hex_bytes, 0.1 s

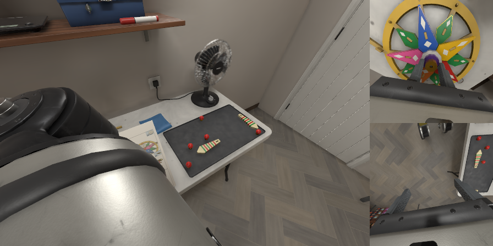R 338 129 57, 0 100 0, -66 0 75, 110. L -535 519 359, 1 100 0, -54 1 -84, 36. Base. Head 49 46. Camera 1330, 0 72 70, 100 0 0

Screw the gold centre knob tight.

80080080080080080000080A7FE8007FF8007F6FFA800800800800800
